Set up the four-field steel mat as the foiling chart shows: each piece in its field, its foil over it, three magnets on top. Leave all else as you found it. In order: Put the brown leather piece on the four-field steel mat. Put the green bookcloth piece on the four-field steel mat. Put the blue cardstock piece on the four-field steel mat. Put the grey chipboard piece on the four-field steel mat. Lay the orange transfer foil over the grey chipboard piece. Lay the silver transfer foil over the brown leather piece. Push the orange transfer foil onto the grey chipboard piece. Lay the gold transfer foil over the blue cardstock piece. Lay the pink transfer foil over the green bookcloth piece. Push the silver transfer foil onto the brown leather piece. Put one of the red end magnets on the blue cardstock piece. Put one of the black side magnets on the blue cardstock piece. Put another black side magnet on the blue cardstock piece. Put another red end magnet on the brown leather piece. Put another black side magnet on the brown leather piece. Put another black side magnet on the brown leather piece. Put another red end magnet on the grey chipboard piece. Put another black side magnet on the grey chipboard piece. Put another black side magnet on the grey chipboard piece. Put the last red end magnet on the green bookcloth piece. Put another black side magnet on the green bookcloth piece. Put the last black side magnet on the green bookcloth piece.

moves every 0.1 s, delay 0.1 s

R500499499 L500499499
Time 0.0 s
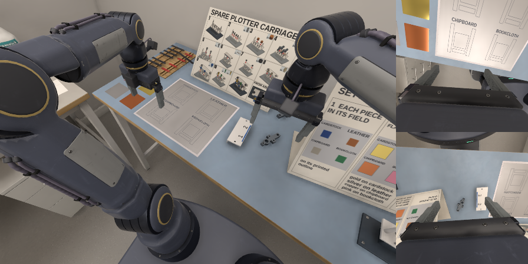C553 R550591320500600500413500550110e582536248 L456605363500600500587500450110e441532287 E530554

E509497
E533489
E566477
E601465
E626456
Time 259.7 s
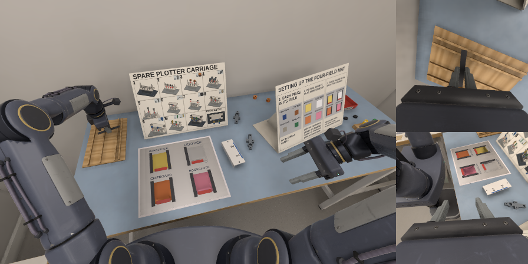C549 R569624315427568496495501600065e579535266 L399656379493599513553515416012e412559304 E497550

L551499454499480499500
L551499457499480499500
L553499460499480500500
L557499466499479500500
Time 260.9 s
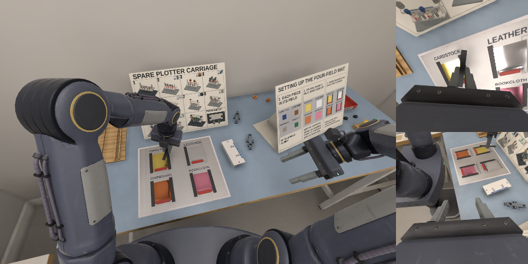C549 R569624315427568496495501600065e579535266 L474654355486599502598514488012e454546300 E497550

L564499505500480499500
L563499505500481499500
L559501505500482500500
L542507503500487500500
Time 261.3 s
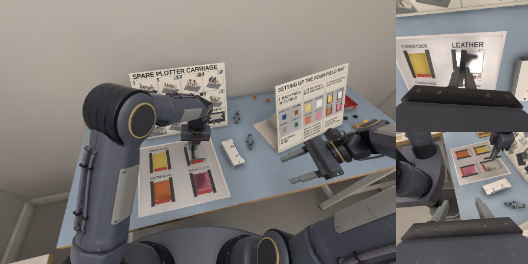C549 R569624315427568496495501600065e579535266 L499654357487599498598514515012e471553304 E497550

L523515501501493499500
L507514500501497499500
L501507499
L500501500
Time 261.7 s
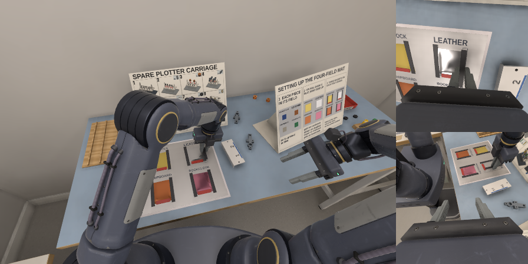C549 R569624315427568496495501600065e579535266 L506659358487599497597513522012e476557306 E497550

L499500499
hold
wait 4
L498500500
hold
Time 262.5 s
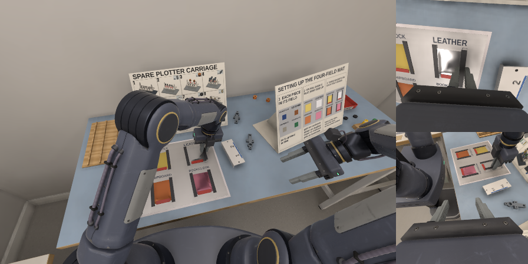C549 R569624315427568496495501600065e579535266 L506660358487599498597513522012e476557306 E497550

L498499499
hold
L499499499
L499501499
L499505499
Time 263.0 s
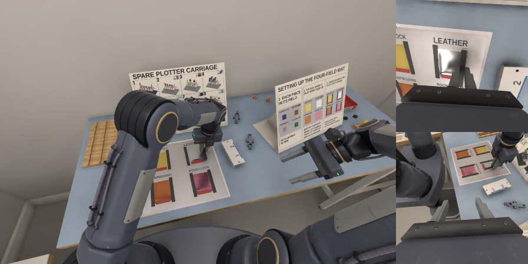C549 R569624315427568496495501600065e579535266 L505660358487599498597513522012e476557306 E497550

L499509498
L500509498
L500506499
L499503499
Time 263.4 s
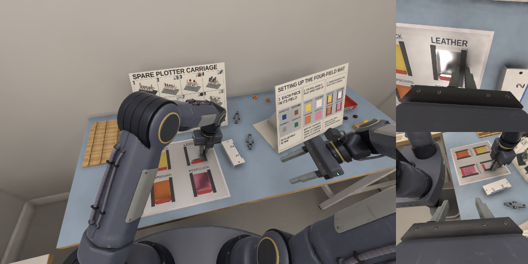C549 R569624315427568496495501600065e579535266 L505663358487599497597513522012e477558307 E497550

hold
hold
hold
L500499499500500500508
hold
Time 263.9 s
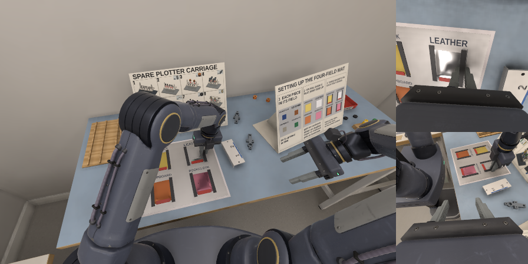C549 R569624315427568496495501600065e579535266 L505664358487599497597513522012e477559307 E497550

hold
hold
L498496499
L497486498
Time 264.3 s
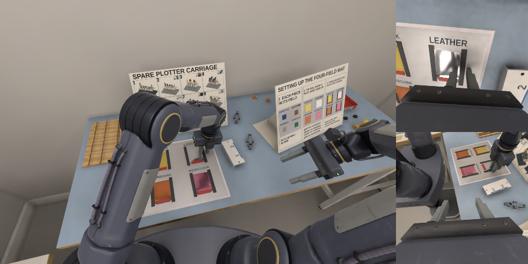C549 R569624315427568496495501600065e579535266 L505663358487599497597513522020e477558307 E497550

L494475495
L486470489500500499500
L476468482500500498500
L465466475500500498500
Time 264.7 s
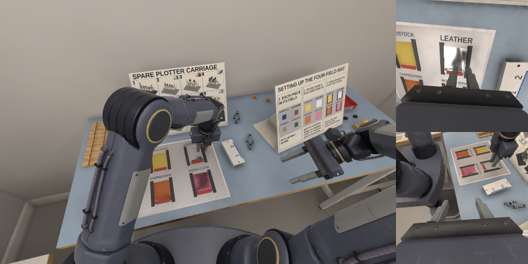C549 R569624315427568496495501600065e578535266 L500652354488599498597512522020e470550301 E497550

L458465469500500498500
L454469466500500498500
L452473464500500498500
L450481463500500498500
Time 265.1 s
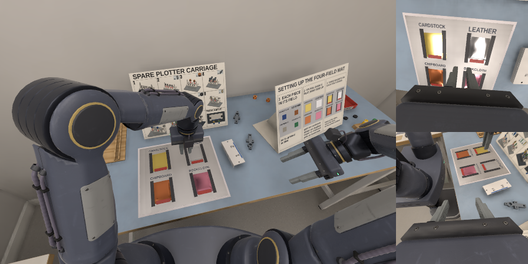C549 R569624315427568496495501600065e579535267 L483640341492600498597508522020e453537287 E497550

L448487462500500498500
L446493461500500498500
L447496461500500498500
L447498461
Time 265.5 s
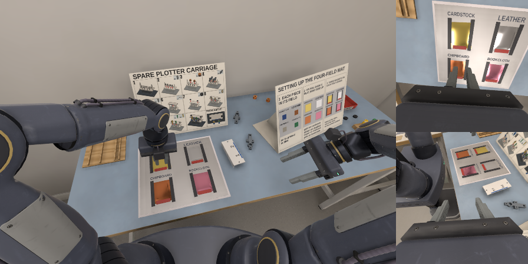C549 R569624315427568496495501600065e579535267 L462636326495600499598505522020e435532269 E497550

L447498460500500499500
L447497461500500498500
L448497462500500498500
L449498463500500498500
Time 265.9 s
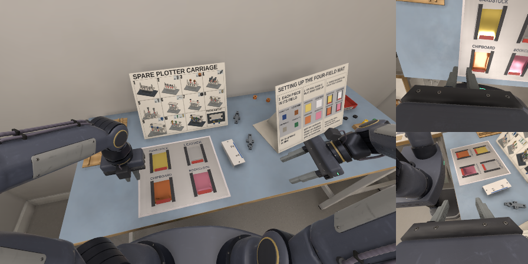C549 R569624315427568496495501600065e579535267 L443635312498600500598502521020e422533254 E497550

L456498467500500499500
L466498474
L478499483500500500500
L488499492
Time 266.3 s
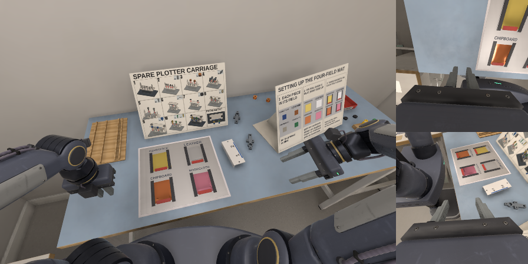C549 R569624316427568496495501600065e579535267 L426635299500600500598500521020e412539231 E497550

L495499497
L498499499
hold
hold
hold
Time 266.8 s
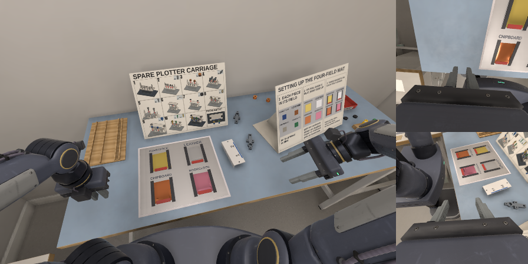C549 R569624316427568496495501600065e579535267 L425634299500600500598500521020e412540230 E497550

hold
L500500500
L501500500
hold
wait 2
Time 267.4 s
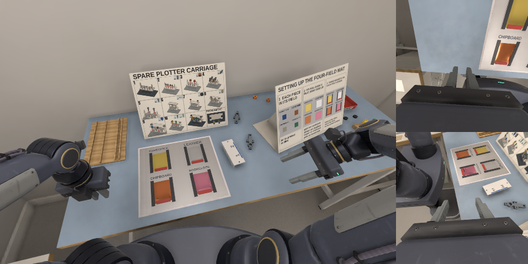C549 R569624316427568496495501600065e579535267 L425634299500600500598500521020e412539231 E497550

hold
hold
hold
hold
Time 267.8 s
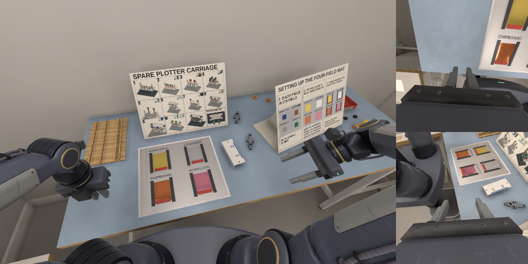C549 R569624316427568496495501600065e579535267 L425634299500600500598500521020e412539231 E497550

hold
hold
hold
hold
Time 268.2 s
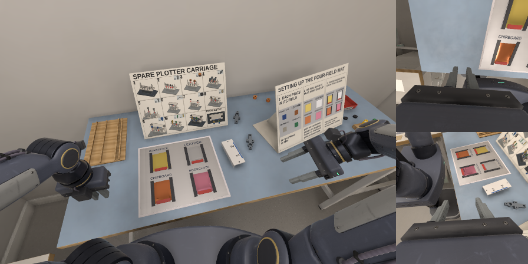C549 R569624316427568496495501600065e579535267 L425634299500600500598500521020e412539231 E497550

done
